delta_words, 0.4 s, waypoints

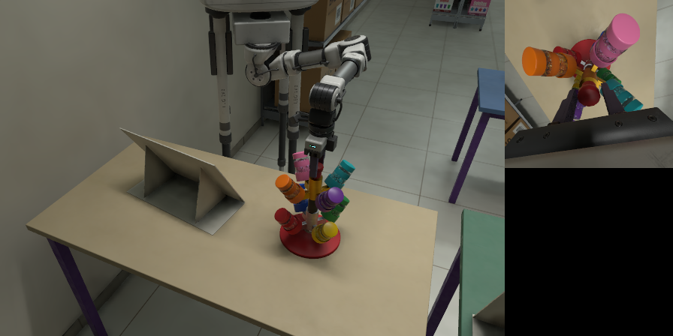R 176 648 878, 0 100 -1, 47 1 88, 45. Base. Camera 926, -1 59 81, 100 2 0

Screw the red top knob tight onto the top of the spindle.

R up 1 ccw 52 B500500500
